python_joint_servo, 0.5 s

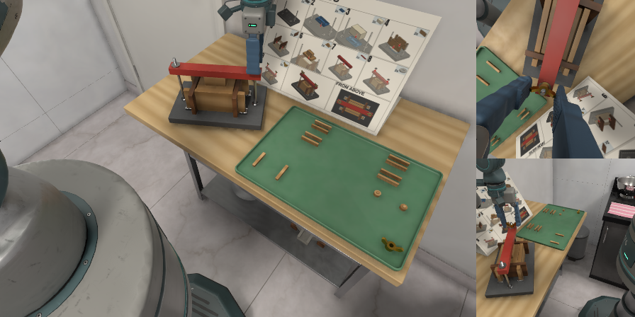R joints 3 53 87 0 40 71, 655 -33 963, 0 0 -100, 96 28 0, 42. Torso joints 334. Camera 47 -293 1412, 53 29 -80, 43 -90 -5
arm.servo_j([0.053, 0.919, 1.519, 0.003, 0.695, 1.235])
arm.gripper.move(0.042)
torso.move(0.334)

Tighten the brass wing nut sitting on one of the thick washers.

arm.servo_j([0.051, 0.921, 1.513, -0.003, 0.707, 1.249])
arm.gripper.move(0.057)
